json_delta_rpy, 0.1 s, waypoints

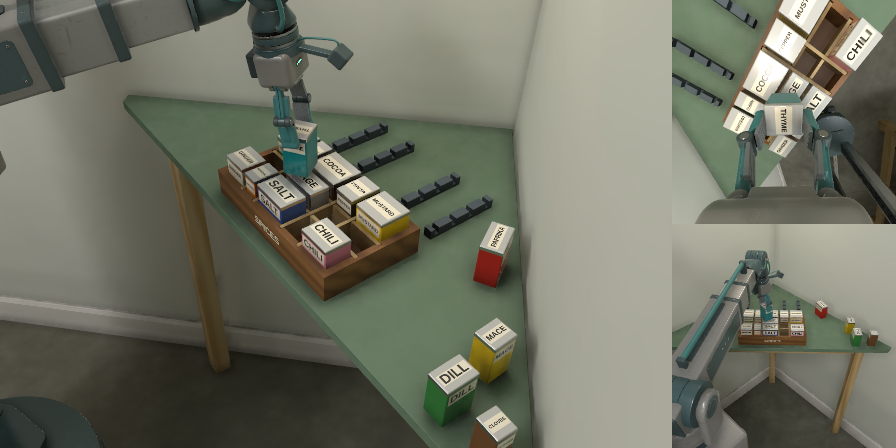R 607 274 161, 17 -3 -99, -20 -98 0, 44. Camera 782 -543 711, -11 74 -66, 99 14 0

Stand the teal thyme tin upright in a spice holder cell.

{"arm": {"position": {"x": 8.6, "y": -59.4, "z": 0.0}, "rotation": {"roll": -0.3, "pitch": -0.1, "yaw": -20.6}, "grip": 0.36}}
